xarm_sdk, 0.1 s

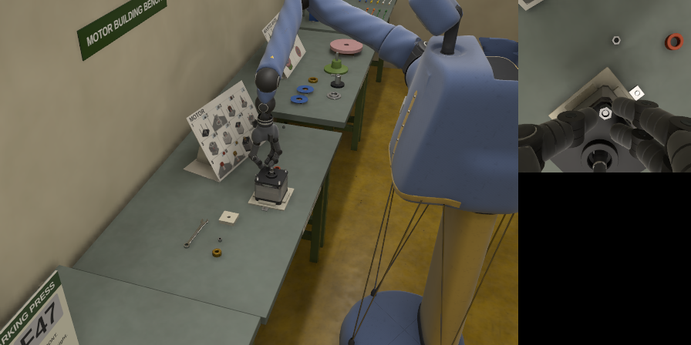R 643 -123 132, 0 0 -100, -80 -59 0, 13, tips 0 -19 177, 15 17 178, -15 17 178. Base. Camera 417 1676 1319, 11 -82 -56, -99 -14 0
arm.set_servo_cartesian([643.2, -122.9, 131.6, 180.0, -0.1, -53.6])
arm.set_gripper_position(72)
arm.move_thumb(0.0, -18.5, 176.8)
arm.move_index(15.2, 16.9, 178.0)
arm.move_middle(-15.2, 17.0, 177.8)
base.move(0.0, 0.0, 0.0)

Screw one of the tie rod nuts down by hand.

arm.set_servo_cartesian([642.2, -124.2, 131.3, 180.0, 0.0, -29.5])
arm.set_gripper_position(73)
arm.move_thumb(0.0, -18.8, 176.9)
arm.move_index(15.2, 16.1, 178.1)
arm.move_middle(-15.2, 17.1, 177.8)
base.move(-0.1, -0.1, 0.0)
